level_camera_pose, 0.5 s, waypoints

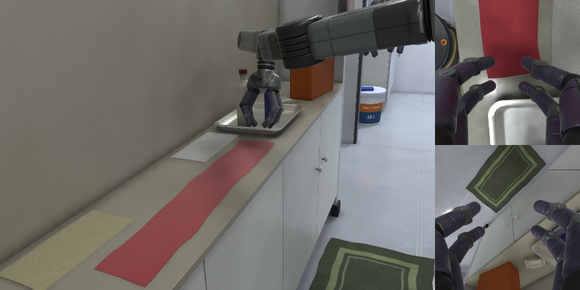R 547 196 1309, 0 100 0, -95 0 -31, 79, tips 22 -49 176, 22 49 176, -22 49 176, -22 -49 176. L 119 400 1229, -16 94 -29, -85 1 52, 38, tips 22 29 176, 22 -28 176, -22 -28 176, -22 29 176. Camera 1320, -2 36 93, 100 7 0
R637549577500600500405500469079t500500500i500500500m500500500r500500500 L530600557484594471415501552038t500500500i500500500m500500500r500500500

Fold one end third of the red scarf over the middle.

R637549577500600500405500469080i500501500m500501500r500499500 L527600554484597484454507589044t500502500i500497500m500496500r500503500
